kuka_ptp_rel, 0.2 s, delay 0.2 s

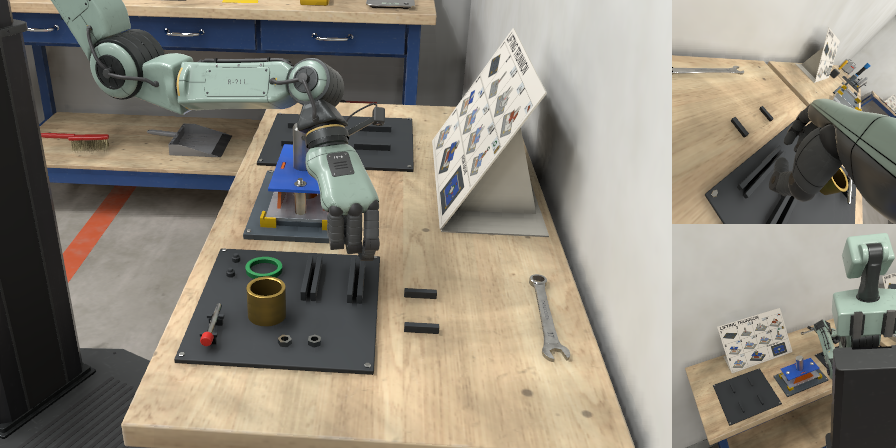R joints -8 27 71 -31 -72 55, 755 11 920, 6 -1 -100, 73 -68 5, 14, tips 22 32 129, 23 80 131, 8 52 90, -13 48 80. Torso joints 761. Base. Camera 1238 -874 1512, -45 76 -47, 86 51 1

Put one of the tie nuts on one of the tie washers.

PTP_REL {A1 2.49, A2 1.56, A3 -3.91, A4 -2.15, A5 -1.34, A6 5.90}
